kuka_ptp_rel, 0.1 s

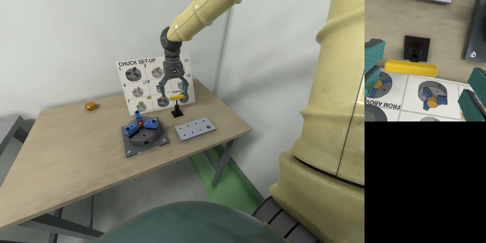R joints 153 20 20 107 -32 -56 36, 695 -201 165, -1 0 -100, 11 99 0, 100. Torso joints 530. Base. Head -21 44. Camera 127 -30 523, 67 -26 -69, -36 -93 0

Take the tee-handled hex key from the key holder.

PTP_REL {A1 -0.91, A2 0.92, A3 0.24, A4 -0.79, A5 -1.03, A6 -0.50, A7 -2.80}
